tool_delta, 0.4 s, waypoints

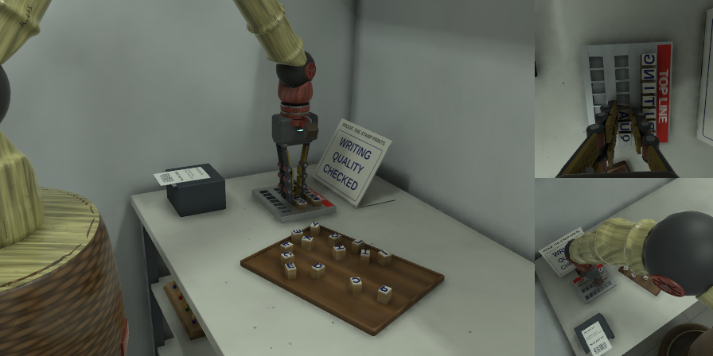R 58 486 1145, 0 100 -1, 91 0 41, 19. Base. Camera 531, 0 37 93, 100 0 0

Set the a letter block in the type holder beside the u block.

R500500501500500500515 B500500500
